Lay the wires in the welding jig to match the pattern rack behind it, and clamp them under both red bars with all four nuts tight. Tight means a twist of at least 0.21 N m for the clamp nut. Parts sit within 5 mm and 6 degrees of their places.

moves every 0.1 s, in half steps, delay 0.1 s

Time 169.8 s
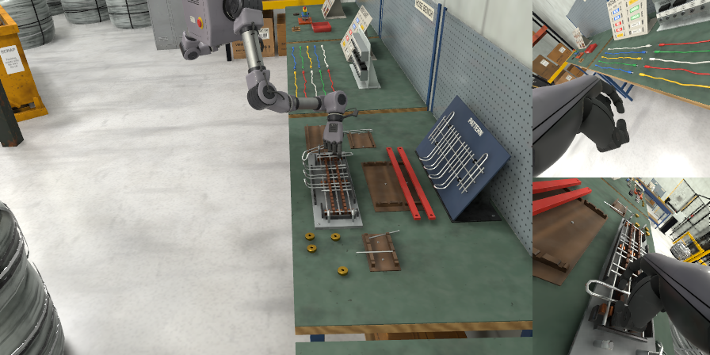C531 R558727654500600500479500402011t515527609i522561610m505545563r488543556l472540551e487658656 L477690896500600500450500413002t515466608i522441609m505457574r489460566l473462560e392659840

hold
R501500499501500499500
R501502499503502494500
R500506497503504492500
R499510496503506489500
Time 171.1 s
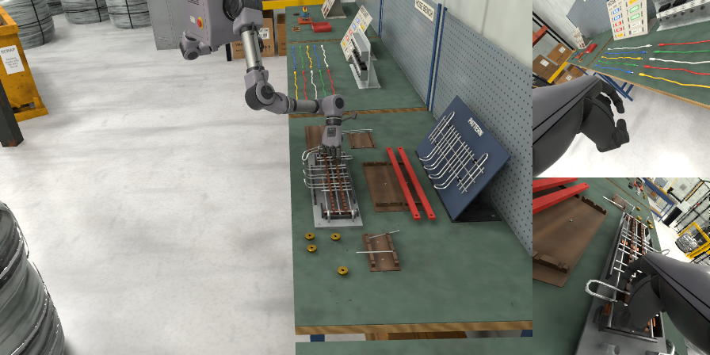C531 R558731653508600502476504403012t515527609i522561610m505545563r488543556l472540551e485658655 L477690896500600500450500413002t515466608i522441609m505457574r489460566l473462560e392659840

hold
Rt500498500i500501500
Ri500502500
Rt500496500i500506500m500499502r500499502l500499502
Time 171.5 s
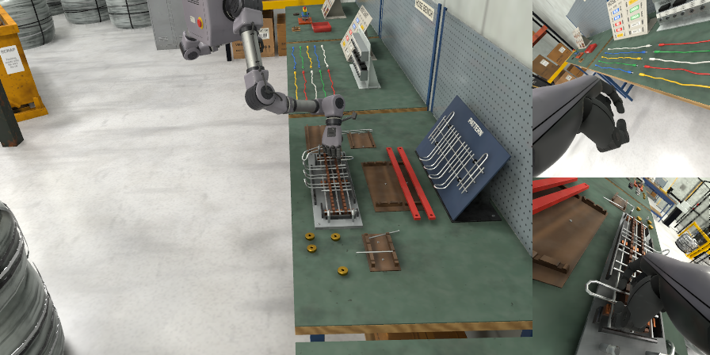C531 R559731653508600502476504403014t515525609i522562610m505545563r488543556l472540551e485658655 L477690896500600500450500413002t515466608i522441609m505457574r489460566l473462560e392659840

Ri501507499m500499506r500499505l500499504
Rt500499499m500498507r500499505l501498505
Rt500501499m500499507r500499505l500498505
Rt501502500m500500505r500499505l500499504
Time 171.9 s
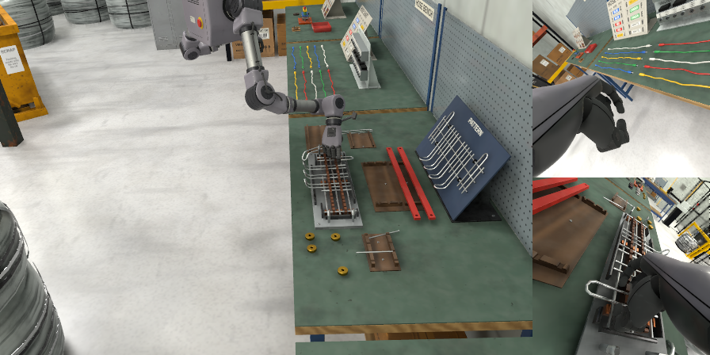C531 R559730653508600502476504403019t515522609i523569609m505543569r488542561l473538555e485658655 L477690896500600500450500413002t515466608i522441609m505457574r489460566l473462560e392659840

Rm500501504r500498504l500500503
Rr500499503l500500502
hold
Rl500500501
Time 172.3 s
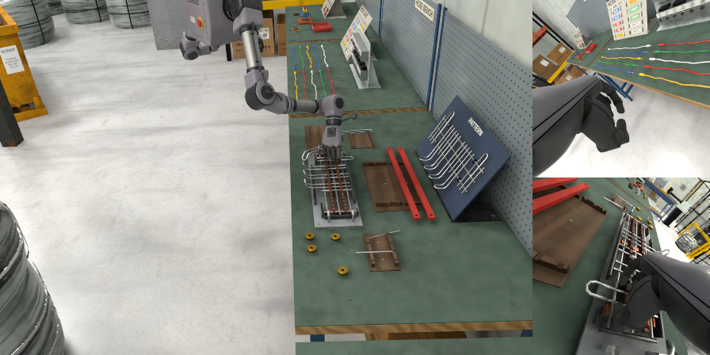C531 R559730653508600502476504403018t516524609i523570609m505543574r489540566l473537559e485658655 L477690896500600500450500413002t515466608i522441609m505457574r489460566l473462560e392659840

R500492500
R500472500
R500450500500498500500t500497499i500502500
R503436503500494500500
R508440514500480500500i500502500
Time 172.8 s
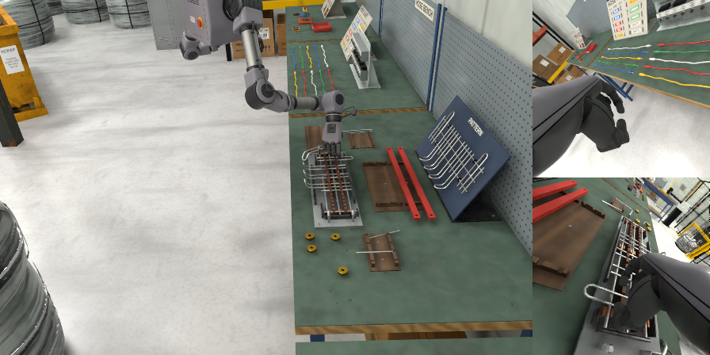C531 R559723653508600502477504403020t516523608i523570609m505543574r489540566l473538560e486652648 L477690896500600500450500413002t515466608i522441609m505457574r489460566l473462560e392659840

R516458535501456501500t500499500
R519482550500438503500
R523494557499428501500
R525500559499424501500
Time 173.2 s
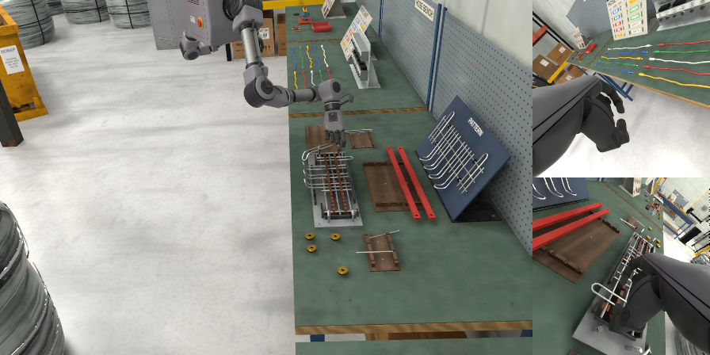C531 R562715661506600504512504401022t516521608i523572610m505543574r489540566l473538560e483653649 L477690896500600500450500413002t515466608i522441609m505457574r489460566l473462560e392659840

R526500558499424501500
R526500560500422500500
R526502560499424499500
R525502559499424499500
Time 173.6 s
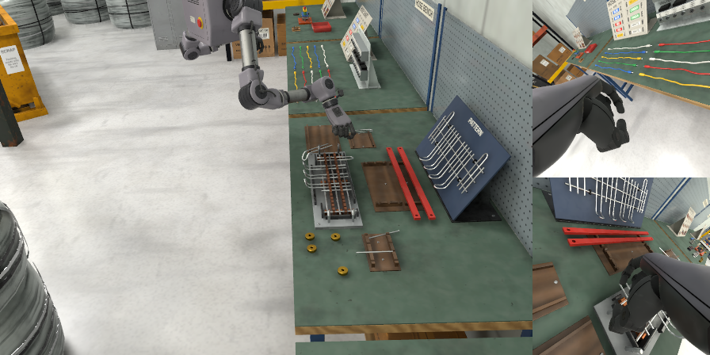C531 R567715674501600505563503423022t516521608i523572610m505543574r489540566l473538560e478656652 L477690896500600500450500413002t515466608i522441609m505457574r489460566l473462560e392659840

R526500560500424500500
R526500560500422500500
R526500560500424497500
R526502560500424497500
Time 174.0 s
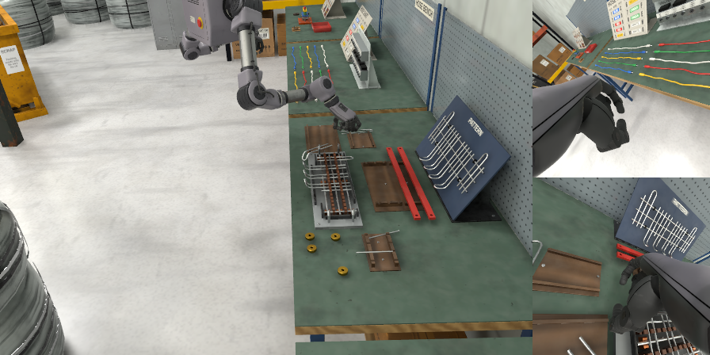C531 R572715687499600504595502468022t516521608i523572610m505543574r489540566l473538560e478656652 L477690896500600500450500413002t515466608i522441609m505457574r489460566l473462560e392659840

R526502560500424500500
R526500560500422500500
R526498560501424499500
R527500559501424499500
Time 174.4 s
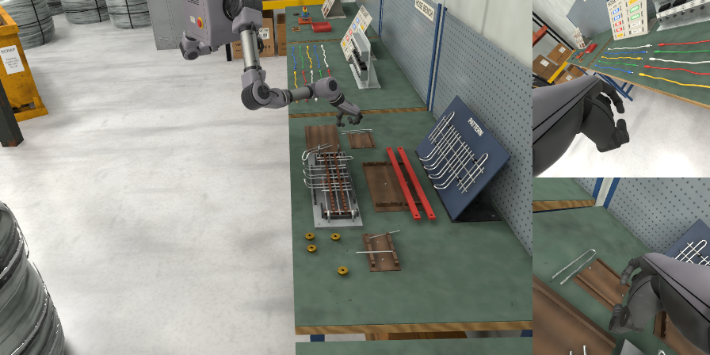C531 R578716699498600501597502525022t516521608i523572610m505543574r489540566l473538560e485657654 L477690896500600500450500413002t515466608i522441609m505457574r489460566l473462560e392659840

R527500559501424499500
R527498562501422499500
R526498560501422499500
R525500559501424499500
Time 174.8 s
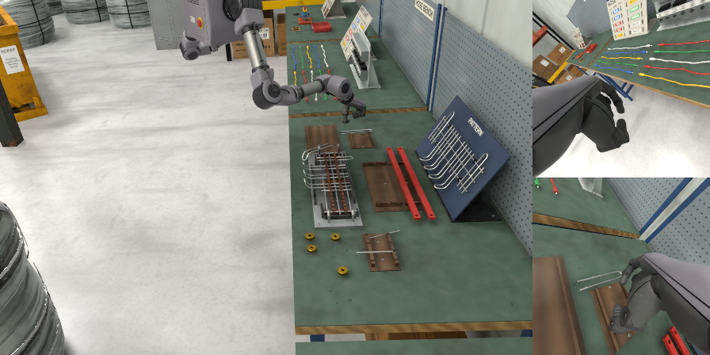C531 R583716712499600500569501572022t516521608i523572610m505543574r489540566l473538560e497659660 L477690896500600500450500413002t515466608i522441609m505457574r489460566l473462560e392660840

R527500562501422499500
R525508556501432499500
R517524542501450499500
R508540523501470501500
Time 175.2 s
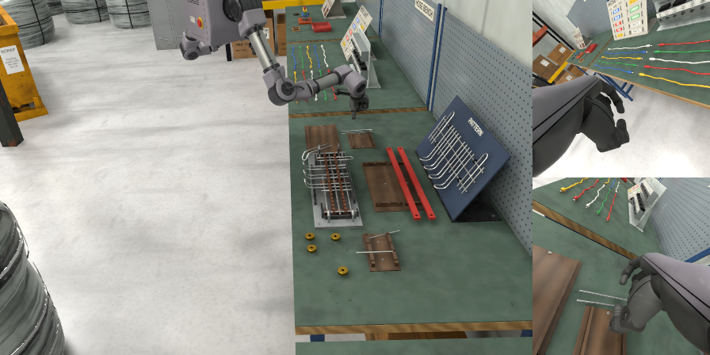C531 R588717724501600500524500597022t516521608i523572610m505543574r489540566l473538560e510662674 L477690896500600500450500413002t515466608i522441609m505457574r489460566l473462560e392660840

R502548511501486501500
R501540504
hold
hold
